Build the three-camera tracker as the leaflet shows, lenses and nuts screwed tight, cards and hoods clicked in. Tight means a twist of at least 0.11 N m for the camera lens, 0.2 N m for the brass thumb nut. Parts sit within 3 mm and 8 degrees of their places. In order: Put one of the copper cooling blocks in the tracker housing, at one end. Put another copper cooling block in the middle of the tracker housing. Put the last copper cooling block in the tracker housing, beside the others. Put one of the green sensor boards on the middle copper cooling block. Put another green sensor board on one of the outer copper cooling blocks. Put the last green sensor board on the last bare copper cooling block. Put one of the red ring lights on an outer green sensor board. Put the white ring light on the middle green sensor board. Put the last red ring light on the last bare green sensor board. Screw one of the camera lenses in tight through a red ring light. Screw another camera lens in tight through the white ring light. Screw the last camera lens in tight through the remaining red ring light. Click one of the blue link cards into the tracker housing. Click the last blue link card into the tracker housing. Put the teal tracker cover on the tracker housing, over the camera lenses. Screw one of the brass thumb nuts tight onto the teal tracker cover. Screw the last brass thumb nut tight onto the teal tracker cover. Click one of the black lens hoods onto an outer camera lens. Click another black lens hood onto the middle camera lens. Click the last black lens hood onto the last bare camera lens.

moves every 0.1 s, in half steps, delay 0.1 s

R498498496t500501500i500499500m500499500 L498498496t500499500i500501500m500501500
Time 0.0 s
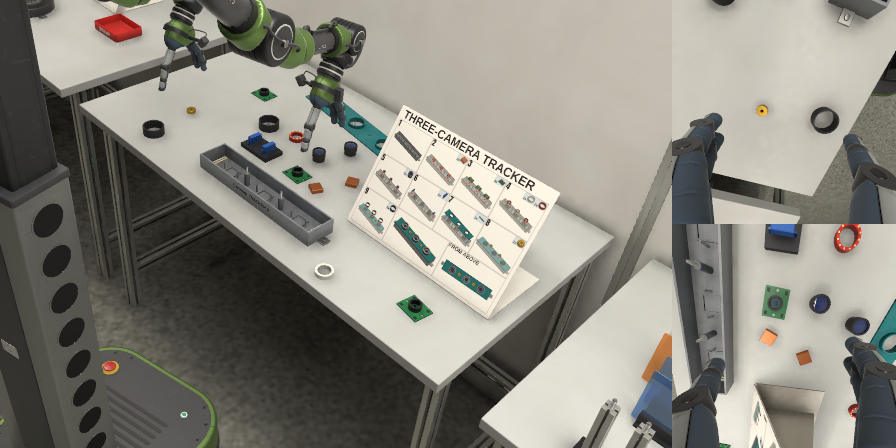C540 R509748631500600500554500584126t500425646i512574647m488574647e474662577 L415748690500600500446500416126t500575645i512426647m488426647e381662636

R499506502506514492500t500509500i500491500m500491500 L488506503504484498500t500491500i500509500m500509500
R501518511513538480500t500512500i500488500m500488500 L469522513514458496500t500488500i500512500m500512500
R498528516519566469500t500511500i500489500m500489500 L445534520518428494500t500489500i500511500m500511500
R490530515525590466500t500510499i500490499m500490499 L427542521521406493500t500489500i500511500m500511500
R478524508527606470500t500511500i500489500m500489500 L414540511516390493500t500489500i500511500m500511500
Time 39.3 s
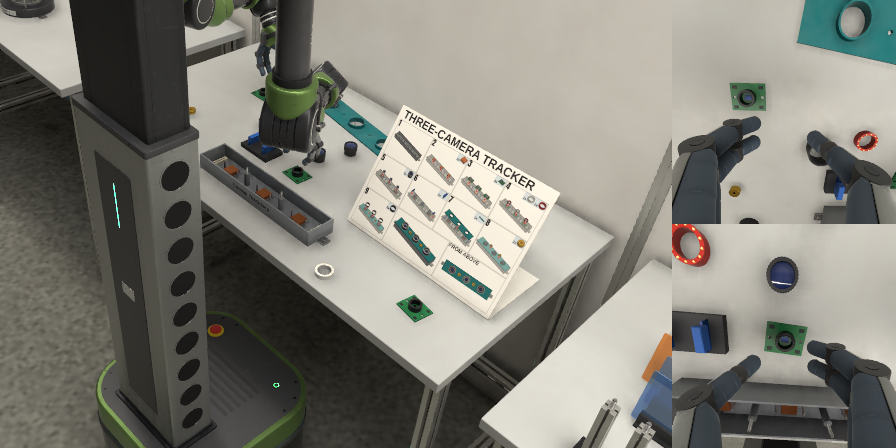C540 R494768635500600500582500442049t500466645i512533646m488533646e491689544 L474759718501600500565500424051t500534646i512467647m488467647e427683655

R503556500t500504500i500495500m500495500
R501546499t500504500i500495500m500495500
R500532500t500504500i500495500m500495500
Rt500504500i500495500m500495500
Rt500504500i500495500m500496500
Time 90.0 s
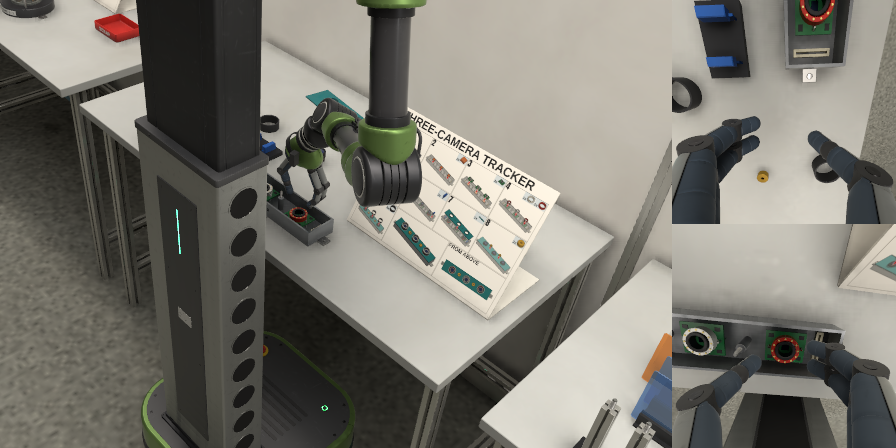C540 R498764589500600499583499444049t500466645i512533647m488533647e532684500 L436759666500600500421500439052t500535645i512466646m488466647e447688592

R596464631499490499500
R603484635499488499500
R607492637500488500500
R613496631501490499500
R617498624501490499500
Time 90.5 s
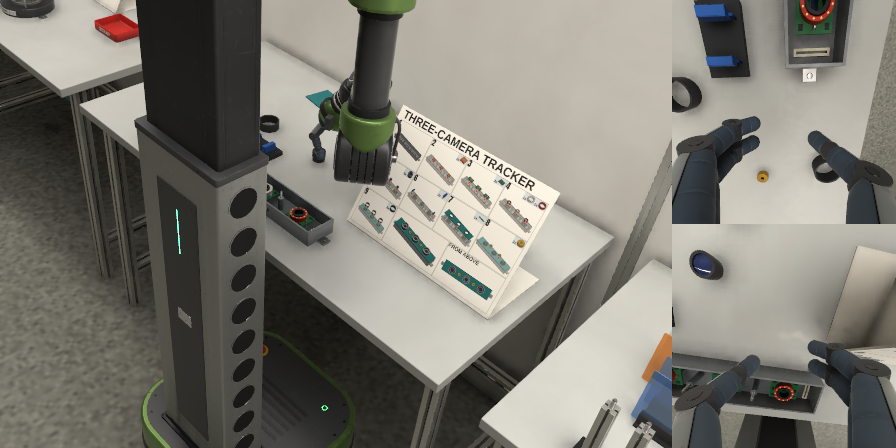C540 R516755613500600498586499450052t500465645i512534647m488534647e524689523 L436759666500600500421500439052t500535645i512466646m488466647e447688592

R627498611501490499500
R638498591501492499500
R650496550501494499500
R657496503501496499500
R655498457
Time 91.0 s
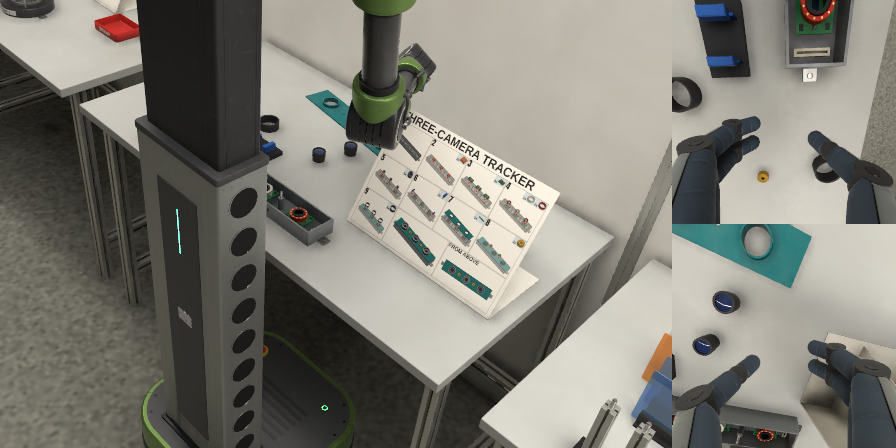C540 R545755638500600499590500456052t500465645i512534647m488534647e532687550 L436759666500600500421500439052t500535645i512466646m488466647e447688592

R649498426500498500500
R641498403
R635498395
R629500386500502497500
R625500382500504497500
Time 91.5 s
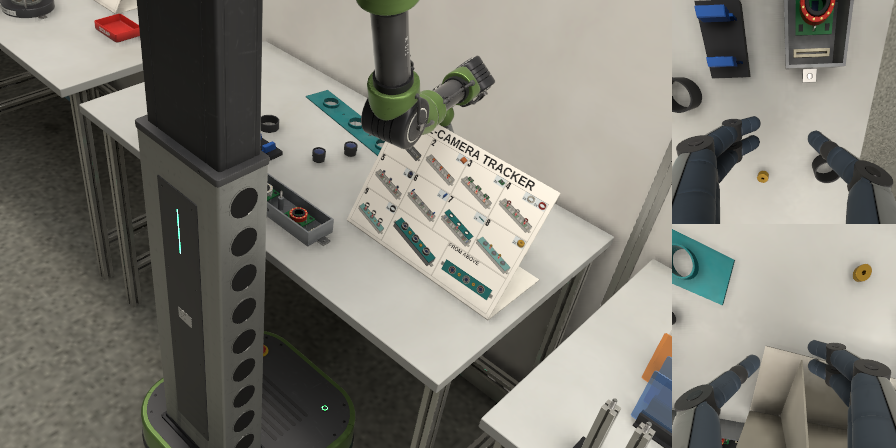C540 R573755627499600500590501457052t500465645i512534647m488534647e540686550 L436759666500600500421500439052t500535645i512466646m488466647e447688592

R624500378499506499500
R622502376499506499500
R622506376499508499500
R621510378499508499500
R617518379
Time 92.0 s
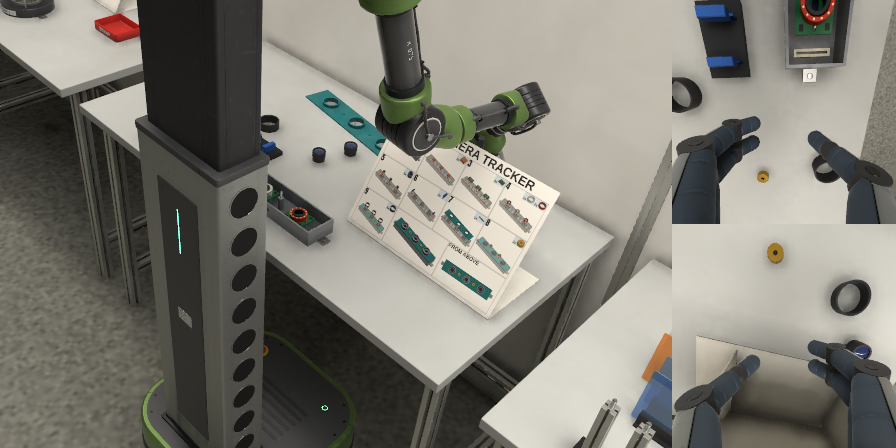C540 R600755603499600500589501455052t500465645i512534647m488534647e547685545 L436759666500600500421500439052t500535645i512466646m488466647e447688592

R611528385499506499500
R589540408
R563546433499504499500
R532536462
R515520482
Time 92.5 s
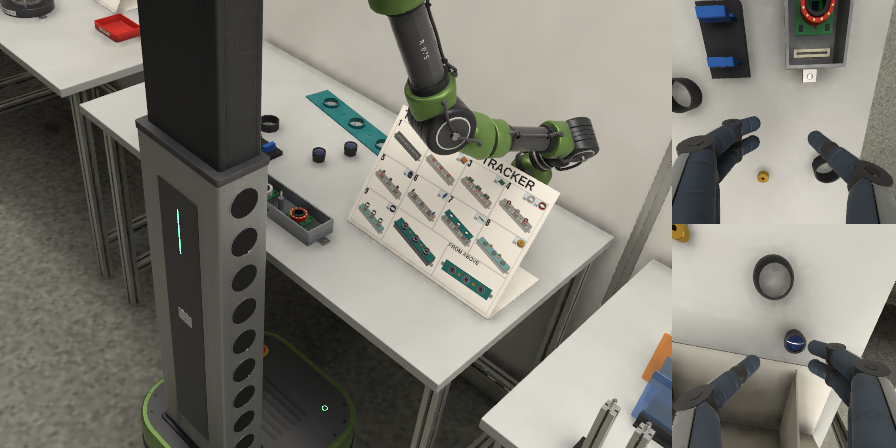C540 R623762580499600501587501451052t500465645i512534647m488534647e561681543 L436759666500600500421500439052t500535645i512466646m488466647e447688592

R503506494
hold
hold
hold
hold
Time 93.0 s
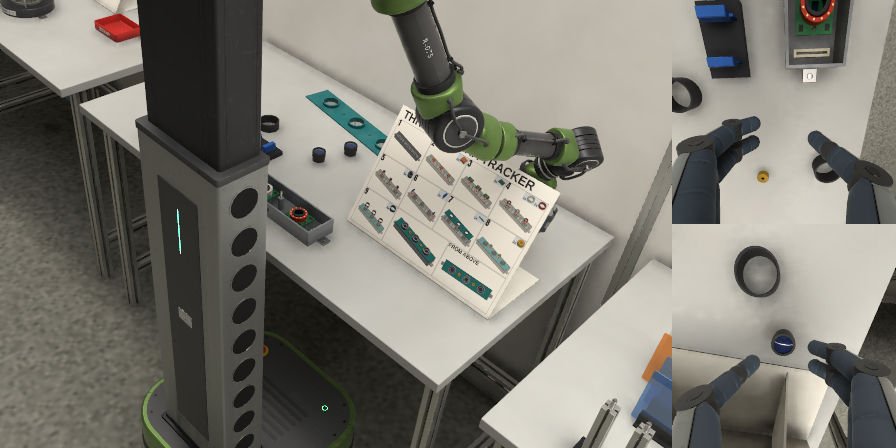C540 R625765577500600500587500450052t500465645i512534647m488534647e563680543 L436759666500600500421500439052t500535645i512466646m488466647e447688592

R497520500t500504500i500495500m500496500
R499540501t500505500m500495500
R497552503t500505500i500495500m500495500
R497552503499502499500t500505500i500494500m500495500
R499544501t500505500i500494500m500495500
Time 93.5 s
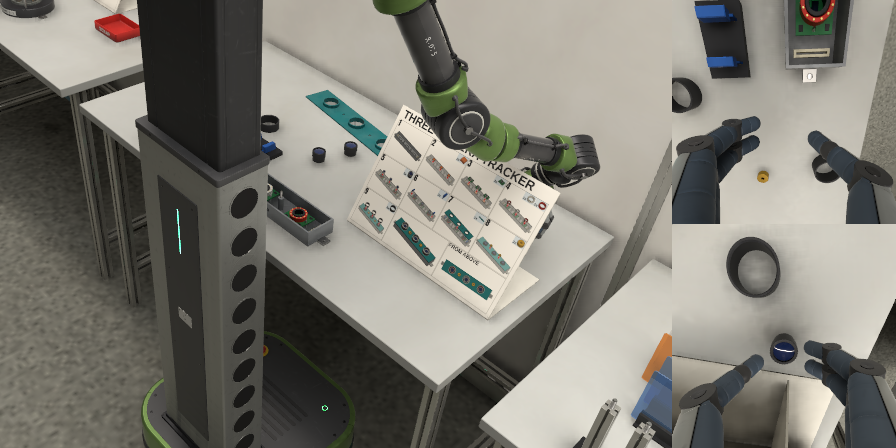C540 R625771578500600500587500450043t500470645i512529647m488529647e566679544 L436759666500600500421500439052t500535645i512466646m488466647e447688592

R497532500t500505500i500494500m500495500
Rt500505500i500494500m500495500
Rt500505500i500494500m500495500
R499500499t500505500i500494500m500495500
Rt500499500i500499500m500495500
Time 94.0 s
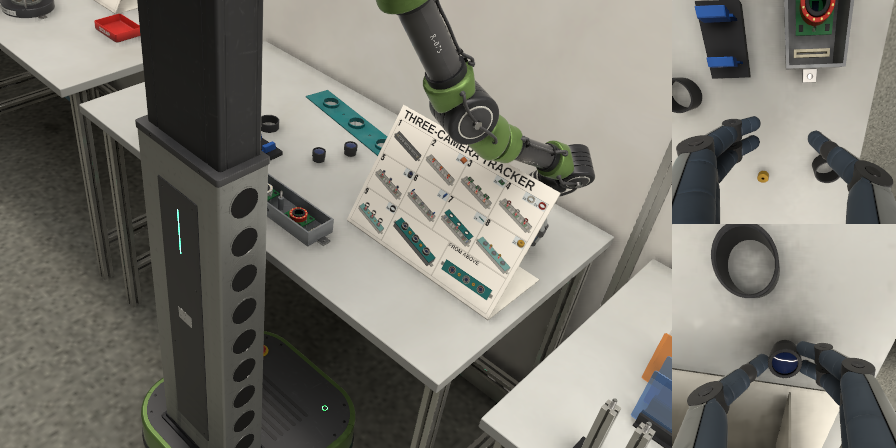C540 R625776578500600499586500449029t500476646i512521647m488522647e570676545 L436759666500600500421500439052t500535645i512466646m488466647e447688592

Rt500504499i500496499m500497499
Rt500508497i500493497m500495498
Rt500511496i500492497m500494497
Rt500508497i500494498m500495498
hold
Rt500507498
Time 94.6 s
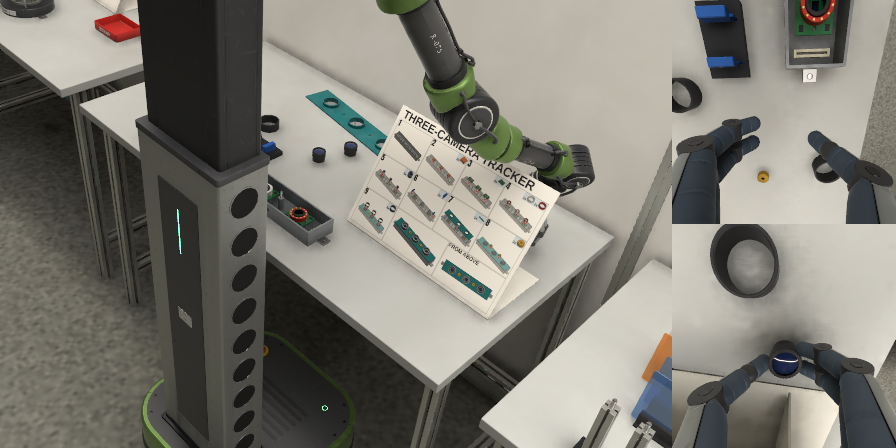C540 R625776578500600499586500449027t500477645i512521647m488522646e570676545 L436759666500600500421500439052t500535645i512466646m488466647e447688592

Ri500493498
hold
Rt500508498m500494498
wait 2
R497484500i500492498
R497468500500498500500
R494442506500486500500
R490420513501472499500
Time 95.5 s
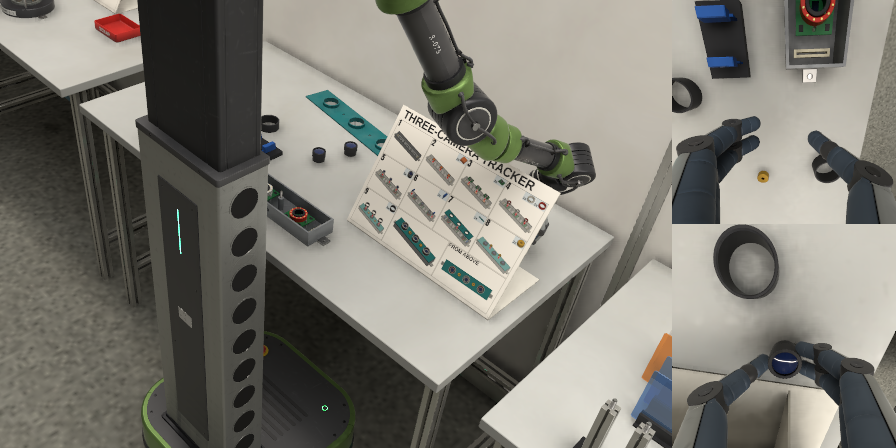C540 R625774578500600499586499450027t500477645i512521647m488521646e568677545 L436759666500600500421500439052t500535645i512466646m488466647e447688592

R478404537506454489500t500509498
R458404562510440479500t500510497i500492497m500493498
R437428595511426472500i500491497
R424458619511414469500t500510497m500492498
R419482633508406472500
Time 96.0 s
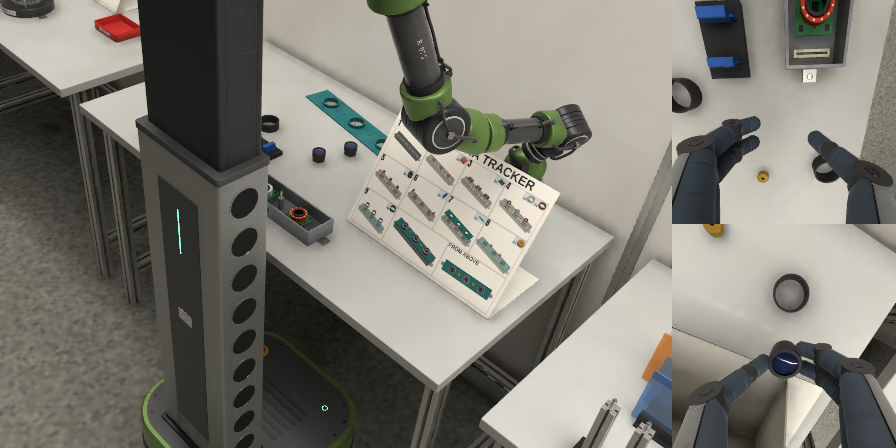C540 R620758587509599505598492479027t500477645i512521647m488521646e556683544 L436759666500600500421500439052t500535645i512466646m488466647e447688592

R419494636506404477500
R422498633500402480500
R423498629497402483500
R426498626493400484500
R427498622487402490500
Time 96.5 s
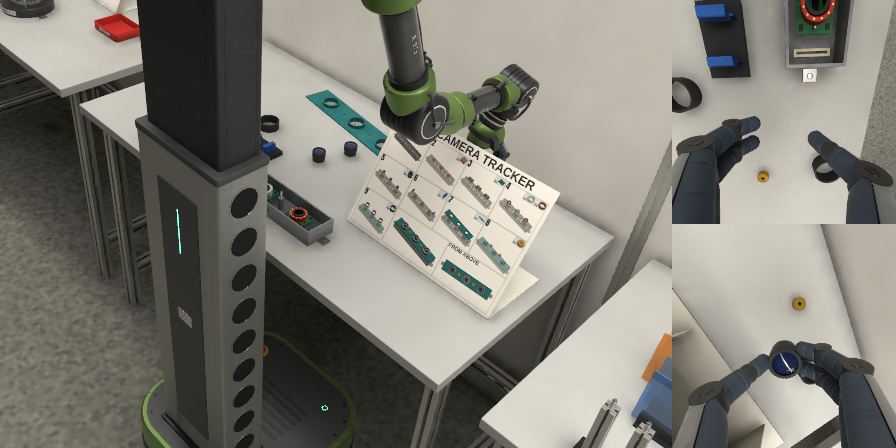C540 R605756615518597518586475545026t500477645i512521647m488521646e549683553 L436759666500600500421499439052t500535645i512466646m488466647e447688592

R433498616479406499500
R438498605472414506500
R447496580470432510500
R457496555472450511500
R463496537473462513500
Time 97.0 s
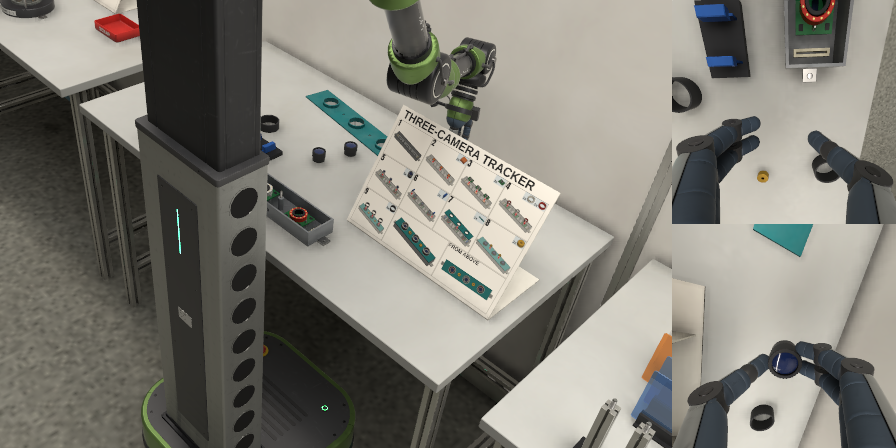C540 R591756638508599513541485590026t500477645i512521647m488521646e552673576 L436759666500600500421500439052t500535645i512466646m488466647e447688592

R461496526479464510500
R451494519492460503500
R438496515504452496500
R422498508513444493500
R402498496514430491500
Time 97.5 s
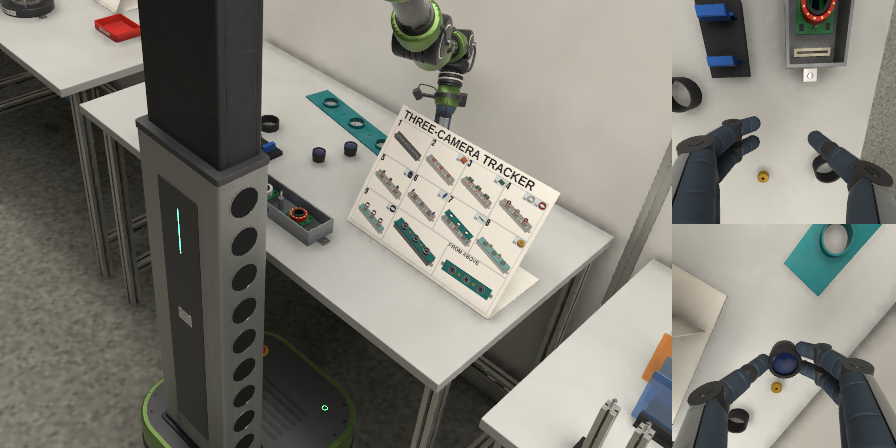C540 R582756645502600502513497599026t500477645i512521647m488521646e551664588 L436759666500600500421499439052t500535645i512466646m488466647e447688592

R384498484510418493500
R371498474500408494500
R364498470490404499500
R358498470483404500500
R354498468482404502500
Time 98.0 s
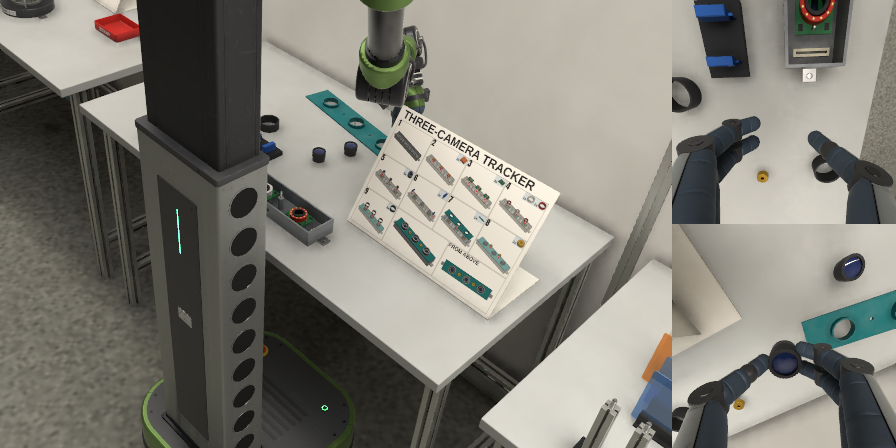C540 R558756643502600508456494590026t500477645i512521647m488521646e533679572 L436759666500600500421500439052t500535645i512466646m488466647e447688592

R346498466486404500500
R340500463492404500500
R337500460497410500500
R346506463500418500500
R370516470501434501500
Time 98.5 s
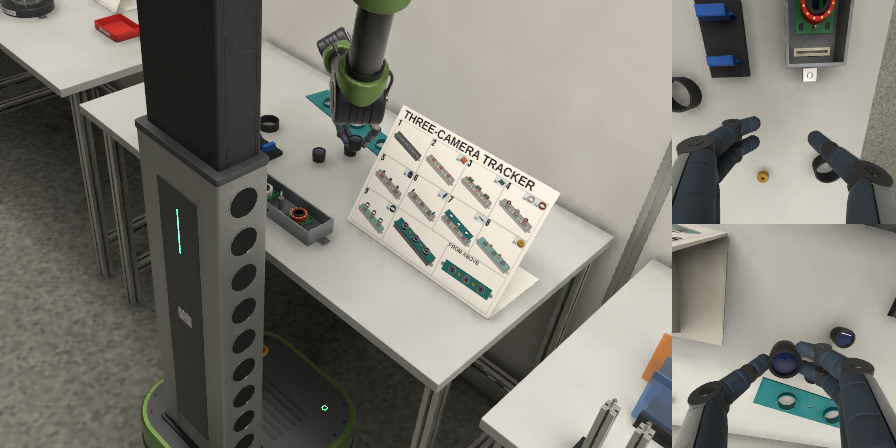C540 R526756636501600499409501542026t500477645i512521647m488521646e521684560 L436759666500600500421500439052t500535645i512466646m488466647e447688592

R402522477500452503500
R443518486500472503500
hold
hold
hold
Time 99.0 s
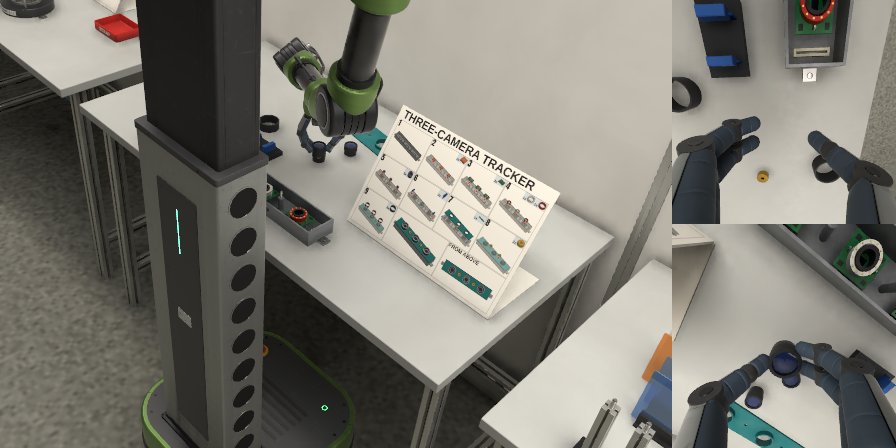C540 R507759632500600499400501510026t500477645i512521647m488521646e517686554 L436759666500600500421500439052t500535645i512466646m488466647e447688592

hold
hold
hold
R501500496
hold
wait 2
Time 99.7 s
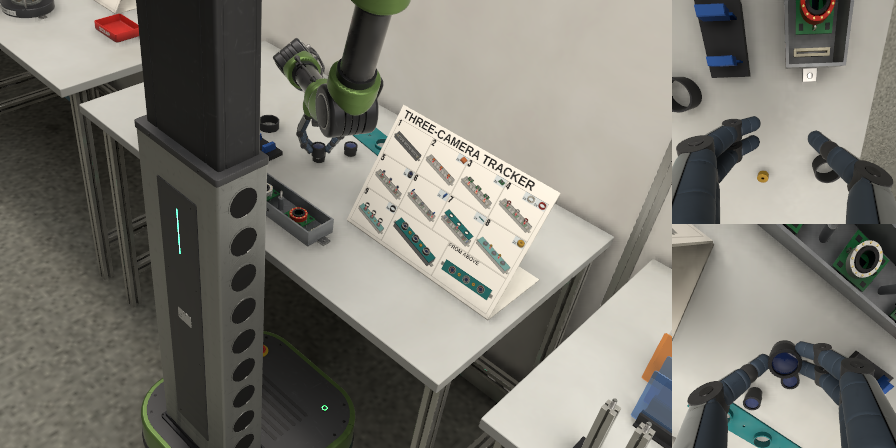C540 R507759632500600499400500509026t500477645i512521647m488521646e517686554 L436759666500600500421500439052t500535645i512466646m488466647e447688592

hold
B495496500
B485490500
B472482499
B462476499
B455471499
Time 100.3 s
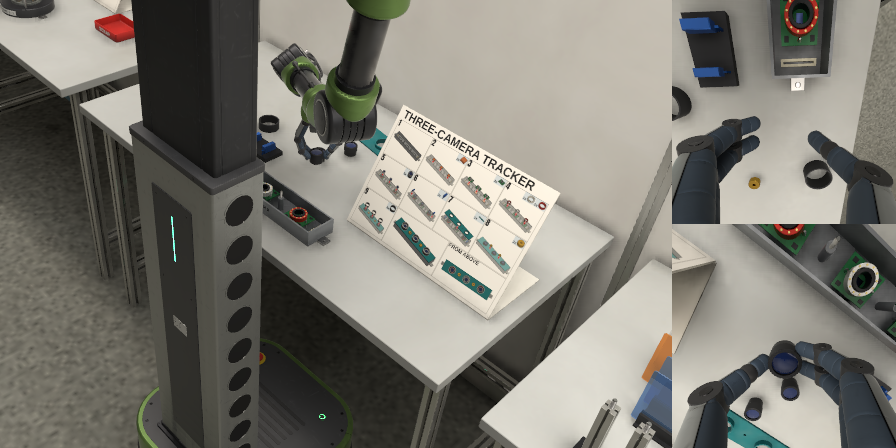C540 R506760623500600499400500510026t500477645i512521647m488521646e516686546 L434760657500600499420499439052t500535645i512466646m488466647e445687584

B452469499
B453469499
B458472500
B465477500
B476485499
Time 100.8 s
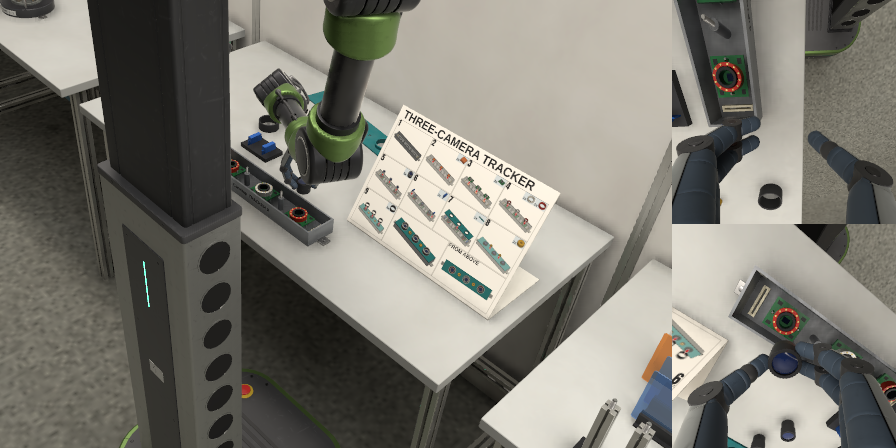C540 R499759594500600500400500510026t500477645i512521647m488521646e509686517 L428759628500600500420500440052t500535645i512466646m488466647e439688555

B489493499
hold
hold
hold
hold
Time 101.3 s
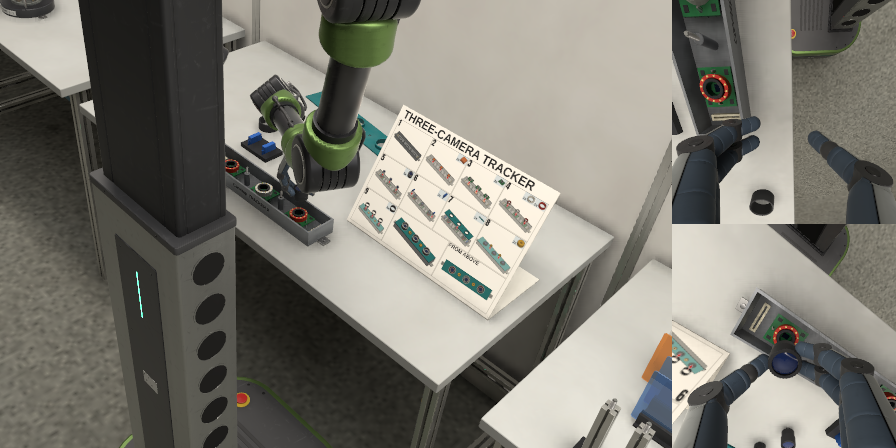C540 R498759588500600499400500510026t500477645i512521647m488521646e507686510 L427759623500600500420500440052t500535645i512466646m488466647e437688548

hold
R496500487503480500500
R494506489503458500500
R496516490501440501500
R497522494503436503500
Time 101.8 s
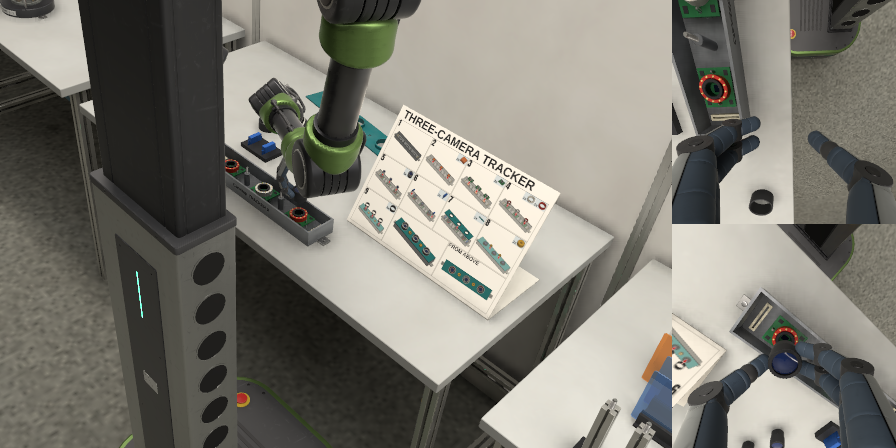C540 R498760587500600500400500496026t500477645i512521647m488521646e508686507 L427759622500600500420500440052t500535645i512466646m488466647e437688548

R499528496503450503500
R500530497501470501500
R501524496
hold
R500504497503498500500
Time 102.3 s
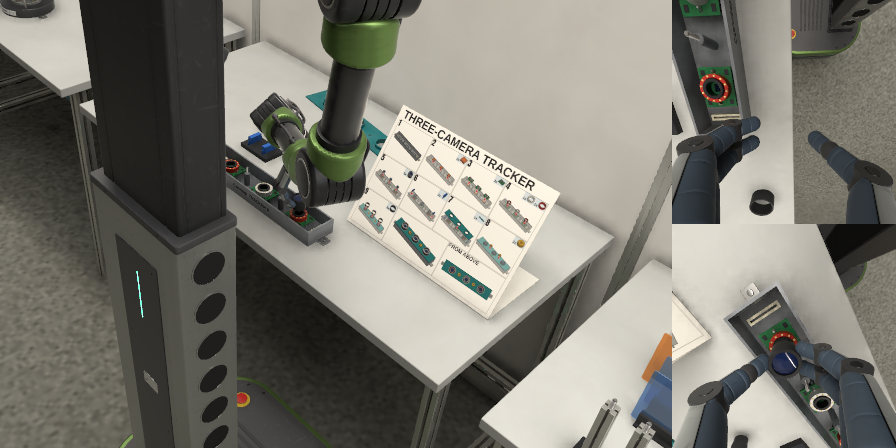C540 R497765587499600500405499470026t500477645i512521647m488521646e509687502 L427759622500600500420500440052t500535645i512466646m488466647e437688548

hold
hold
hold
R500498500
R501500501
R501504501499500501500
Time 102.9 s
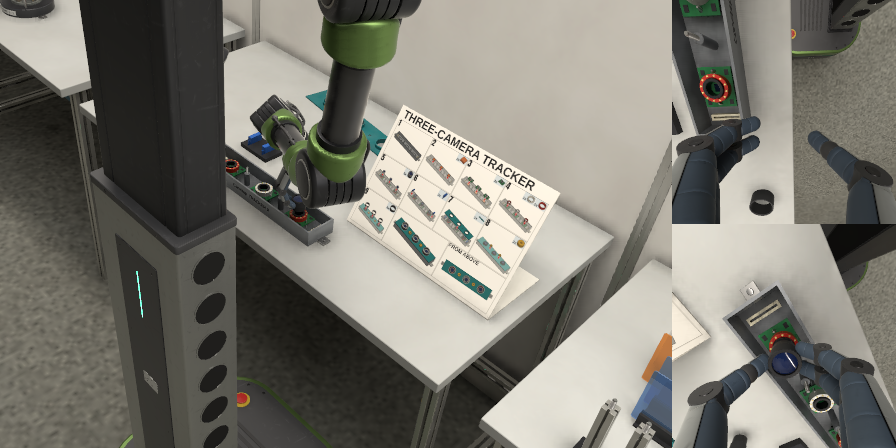C540 R497766587499600501405499469026t500477645i512521647m488521646e510688502 L427759622500600500420500440052t500535645i512466646m488466647e437688548

R500510500
R500512500
R499512499
R500510497
R500508497
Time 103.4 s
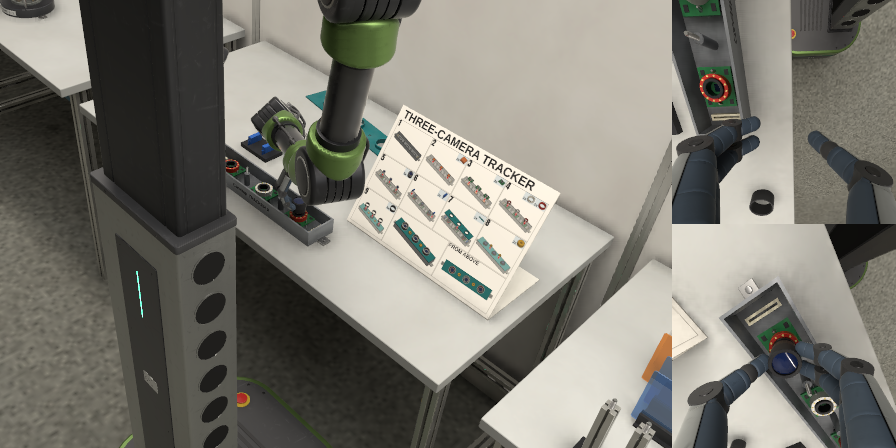C540 R498768587498600500405498469026t500477645i512521647m488521646e509687503 L427759622500600500420500440052t500535645i512466646m488466647e437688548

R500504497
hold
hold
R499500499500530497500
R499500499499562496500
R499500499497598497500
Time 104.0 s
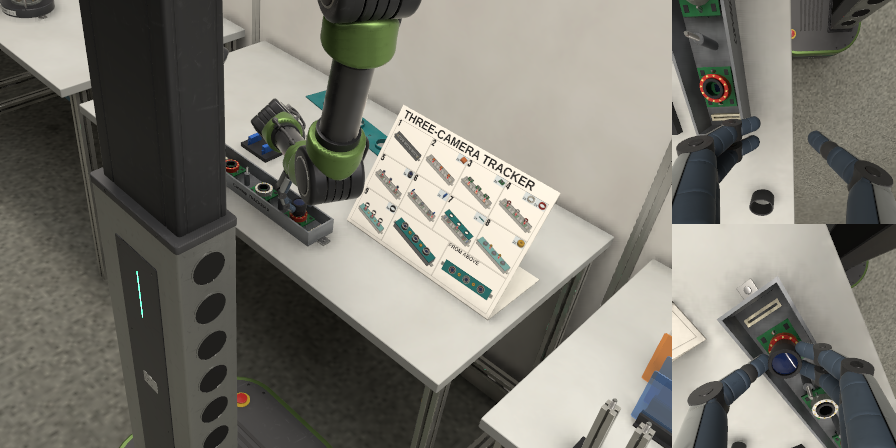C540 R498769587498600500405498470026t500477645i512520647m488521646e509687504 L427759622500600500420500440052t500535645i512466646m488466647e437688548

R499500499499620499500t500509498m500493498
R500500497499634499500
R500500497499640499500
R500500497497642500500
R500500497499642501500
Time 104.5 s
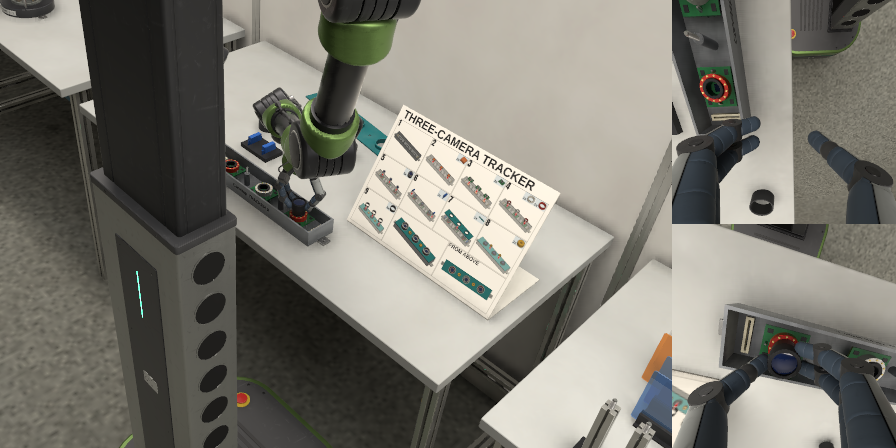C540 R497769587499600501409499542027t500477645i512520646m488521646e506683518 L427759622500600500420500440052t500535645i512466646m488466647e437688548

R503500497499644501500
R503500497499644501500
R501500496499644501500
R501500496499644501500
R501500496497644503500
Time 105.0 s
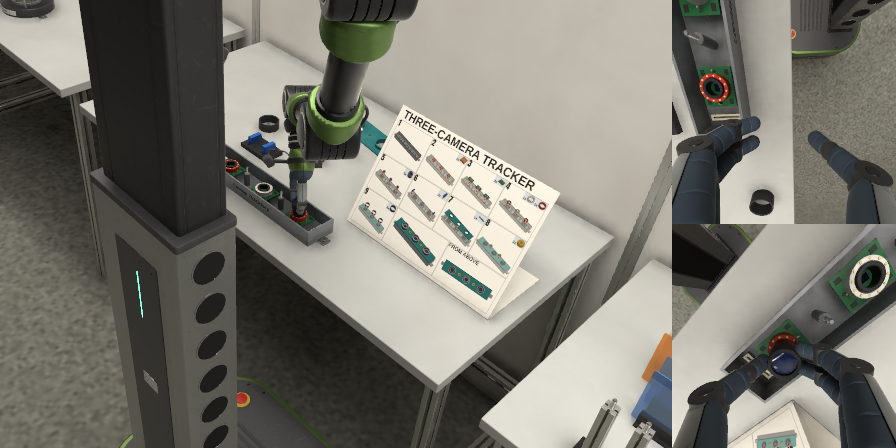C540 R497769587500600501498499600027t500477645i512520646m488521646e509680525 L427759622500600500420500440052t500535645i512466646m488466647e437688548

R501500496497644503500
R501500496500644503500
R499500496500644503500
R499500496500644503500
R499500496500644503500
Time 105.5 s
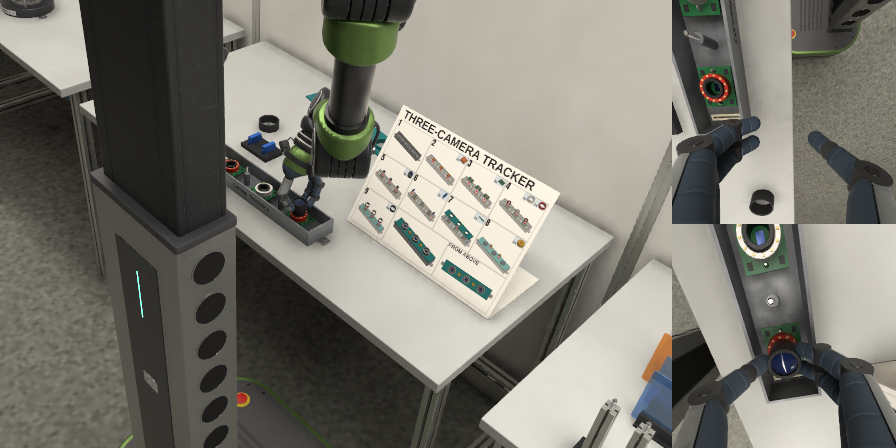C540 R497769587501600500578499563027t500477645i512520646m488521646e514684515 L427759622500600500420500440052t500535645i512466646m488466647e437688548

R499500496501644501500
R500500494501644501500
R499500496503644500500
R499500496503642500500
R499500496504626501500
